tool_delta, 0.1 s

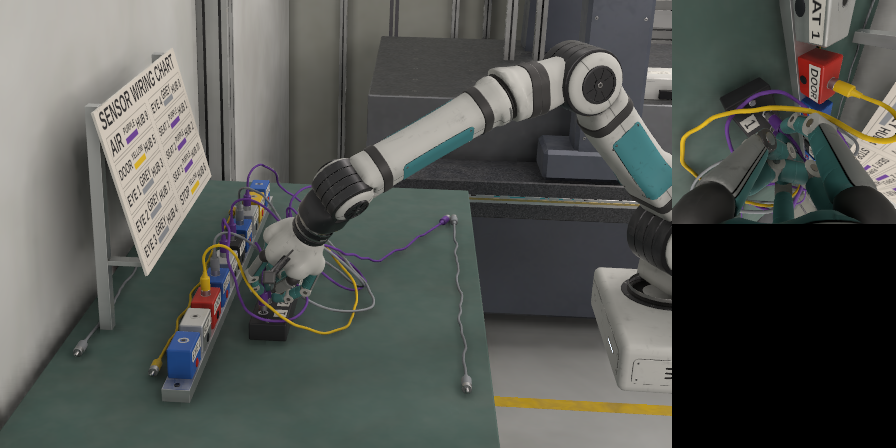R -102 664 1493, -47 79 39, -12 -50 86, 22, tips 0 23 110, 8 -4 144, -16 -18 82, -7 7 145, -23 -8 147. Base. Camera 738, 1 35 94, 100 -2 0

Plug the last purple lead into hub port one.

R500500500500500500497t500504491i488506491m503502511r510490491l501500499 B500500500
